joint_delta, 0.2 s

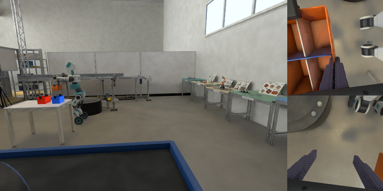R joints 98 62 -80 102 -82 106 -140, 440 -329 202, 0 0 -100, -3 100 0, 100. L joints 99 12 -87 90 -81 94 -10, 431 -5 166, 0 0 -100, -100 -2 0, 2. Torso joints 305. Base. Camera -1368 3820 596, -8 -98 -19, -100 8 -1

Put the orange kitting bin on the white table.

R500501500501500500500500 L502502501505497498504498 B564500502
